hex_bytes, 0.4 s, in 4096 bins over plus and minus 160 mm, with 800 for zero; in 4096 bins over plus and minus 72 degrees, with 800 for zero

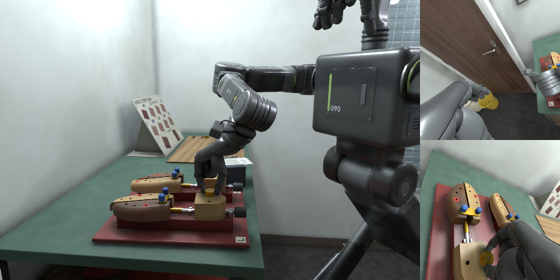R 1 261 621, 0 100 0, -77 0 64, 7, tips 7 32 123, 18 63 125, 7 43 66, -10 40 59, -21 40 53. L 216 -84 462, 0 100 0, 88 0 48, 96, tips 15 12 123, 21 -106 124, 4 -106 125, -13 -107 122, -28 -104 102. Base. Camera 361, 0 22 98, 100 0 0

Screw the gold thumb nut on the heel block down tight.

7F27F87FC80180287BFFF8428127F780080080080080E7D67F48167E77FA8147F180A8127F98008008000008008008008008008008008008008008008008008008008007FF7FF
